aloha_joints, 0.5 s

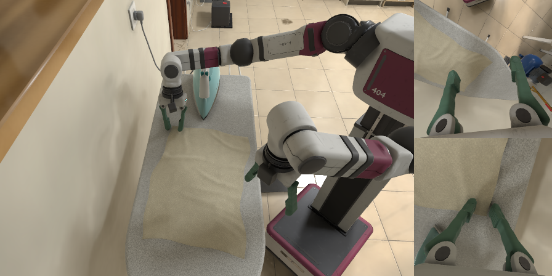R joints 30 59 37 -115 84 -73, 459 -516 904, 18 18 -97, 61 -79 -3, 28. L joints 88 -7 31 -164 112 -149, 523 -69 1080, 0 0 -100, 0 100 0, 100. Torso joints 790. Camera 858 88 1642, -45 -49 -75, -74 68 0
[1.533, -0.117, 0.550, -2.860, 1.950, -2.603, 1.00, 0.516, 1.031, 0.648, -1.999, 1.471, -1.280, 0.28, 0.790]

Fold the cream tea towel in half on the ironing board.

[1.534, -0.117, 0.548, -2.860, 1.949, -2.603, 1.00, 0.448, 1.040, 0.774, -1.975, 1.483, -1.200, 0.00, 0.790]
